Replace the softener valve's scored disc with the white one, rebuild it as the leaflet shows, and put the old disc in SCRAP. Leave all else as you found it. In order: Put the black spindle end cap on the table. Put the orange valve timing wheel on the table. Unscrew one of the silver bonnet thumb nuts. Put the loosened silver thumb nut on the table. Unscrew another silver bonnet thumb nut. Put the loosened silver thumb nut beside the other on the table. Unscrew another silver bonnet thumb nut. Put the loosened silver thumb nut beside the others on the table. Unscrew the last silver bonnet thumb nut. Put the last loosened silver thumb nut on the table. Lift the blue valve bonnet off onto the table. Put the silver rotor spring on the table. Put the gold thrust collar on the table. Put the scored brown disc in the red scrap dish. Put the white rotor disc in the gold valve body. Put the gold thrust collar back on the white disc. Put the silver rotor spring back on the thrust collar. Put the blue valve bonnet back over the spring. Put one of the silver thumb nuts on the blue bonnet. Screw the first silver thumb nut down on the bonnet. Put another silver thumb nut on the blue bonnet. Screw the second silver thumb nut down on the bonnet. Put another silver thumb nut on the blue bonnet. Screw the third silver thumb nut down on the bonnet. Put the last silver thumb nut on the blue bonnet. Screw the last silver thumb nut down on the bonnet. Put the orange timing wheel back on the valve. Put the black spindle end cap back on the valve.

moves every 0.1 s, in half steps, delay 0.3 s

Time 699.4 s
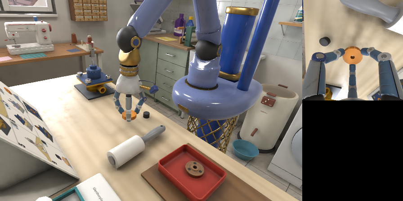C529 R485585389500600500417500445045t500470646i528515646m475514646e537470426

R459458557
R457462560
R457464560500500500500
R457466560
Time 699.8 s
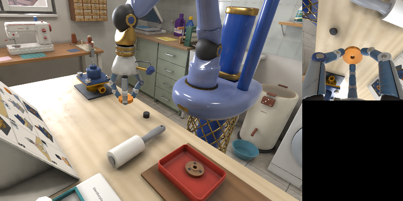C529 R479573397500600500417500445045t500470646i528515646m475514646e538467433

R457466560
R459464561
R460466560
R457470560
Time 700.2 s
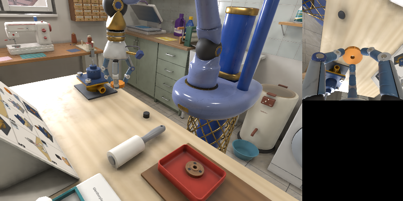C529 R470565410500600500417500445045t500470646i528515646m475514646e537466438

R456474562
R457480565
R457484565
R451488566
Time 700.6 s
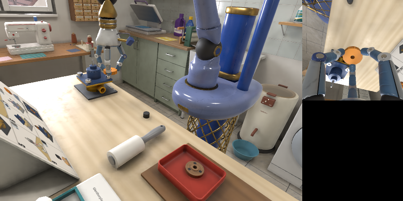C529 R461558423500600500417500445045t500470646i528515646m475514646e534466442

R451492566
R452498564
R455500564
R459500561
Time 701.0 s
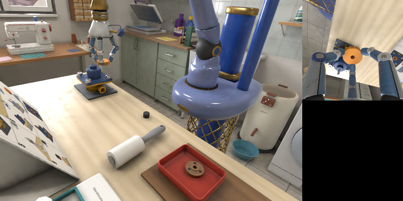C529 R451555437501600500417501445045t500470646i528515646m475514646e528469444

R461500558
R466500550i479490491m521490492
R473500542
R481506530
